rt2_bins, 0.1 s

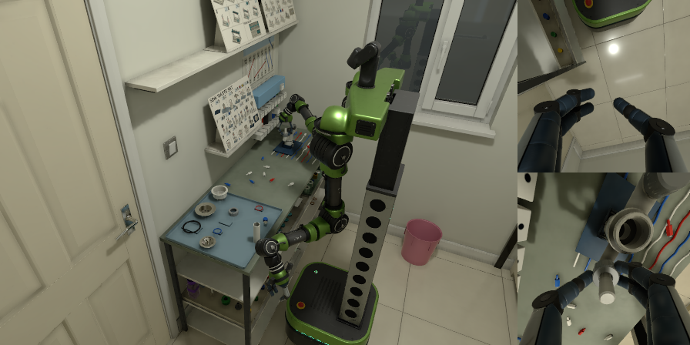R 588 -591 924, -1 0 -100, -86 -52 1, 27, tips 0 -21 145, 12 23 146, -12 23 147. L 160 477 765, 0 0 -100, -94 35 0, 26, tips 0 22 146, 12 -21 146, -12 -21 146. Base. Camera -169 1314 1980, 37 -74 -56, -89 -45 0

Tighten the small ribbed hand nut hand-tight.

0 128 128 128 128 128 86 230 128 128 128 128 128 128 128 128 128 128 128 128 128 128 128 202 128 128 128 128 128 128 128 128 128 128 128 128
